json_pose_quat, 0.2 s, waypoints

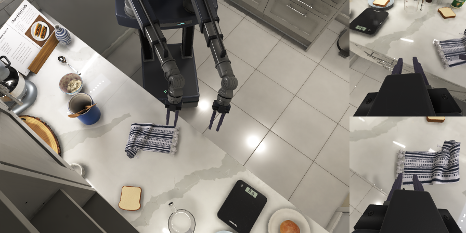R 742 -33 87, 58 -17 -80, -28 -96 0, 28. L 795 178 116, 67 -30 -67, -32 -94 10, 28. Camera 1161 -50 1343, -34 3 -94, 9 100 0
{"right": {"position": [0.742, -0.033, 0.087], "rotation": [0.045, 0.938, -0.134, 0.315], "gripper": 0.028}, "left": {"position": [0.795, 0.178, 0.116], "rotation": [0.112, 0.905, -0.129, 0.388], "gripper": 0.028}}

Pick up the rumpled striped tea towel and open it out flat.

{"right": {"position": [0.742, -0.033, 0.059], "rotation": [0.045, 0.937, -0.133, 0.320]}, "left": {"position": [0.794, 0.177, 0.089], "rotation": [0.113, 0.904, -0.130, 0.392]}}
